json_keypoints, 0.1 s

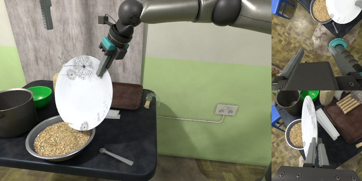R 550 160 283, 48 17 -86, 14 -98 -12, 6. L 396 390 470, 0 0 -100, 0 -100 0, 80. Camera 52 430 510, 67 -58 -47, -64 -77 5
{"right": {"points": [493.1, 139.9, 386.6, 548.4, 172.7, 284.5, 551.9, 147.6, 281.5]}, "left": {"points": [395.8, 389.6, 589.6, 395.8, 339.7, 469.6, 395.7, 439.7, 469.6]}}

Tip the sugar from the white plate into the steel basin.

{"right": {"points": [496.7, 154.6, 393.6, 553.5, 184.7, 291.8, 558.7, 165.1, 290.9]}, "left": {"points": [395.3, 389.6, 589.8, 395.3, 339.5, 469.8, 395.2, 439.5, 469.8]}}
